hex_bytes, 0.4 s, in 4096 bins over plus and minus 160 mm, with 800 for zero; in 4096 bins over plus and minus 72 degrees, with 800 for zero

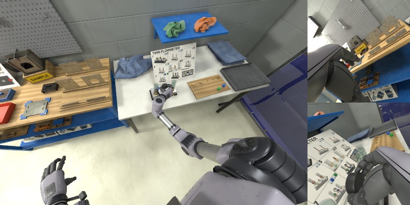R 94 685 511, -17 47 87, 97 -5 22, 46, tips 14 15 125, 23 76 125, 5 76 126, -11 41 61, -27 38 56. L -422 597 -54, -35 88 33, 49 47 -73, 96, tips 15 12 123, 26 -105 124, 5 -106 125, -16 -106 122, -40 -102 103. Base. Head -39 62. Camera 1614, 0 88 47, 100 0 0

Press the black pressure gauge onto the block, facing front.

8107FA8048097F680E80F7DD7A9805800817801800822807800800800800800800800800800800800800000800800800800800800800800800800800800800800800800800800800800
